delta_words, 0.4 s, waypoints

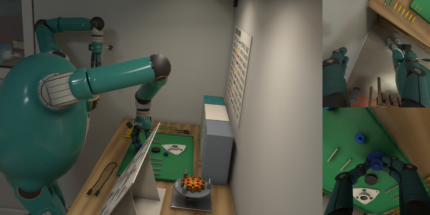R -46 650 1409, 1 100 -1, -70 1 72, 22, tips 0 -20 145, 12 20 146, -12 19 146. L -311 393 1759, 0 100 0, 34 0 -94, 126, tips 0 75 145, 12 -74 147, -12 -74 147. Base. Camera 691, 2 31 95, 100 -7 0

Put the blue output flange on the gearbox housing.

R right 13 up 47 near 14 cw 6 close 16t500510497i500492498m500492498 L right 0 B500500500
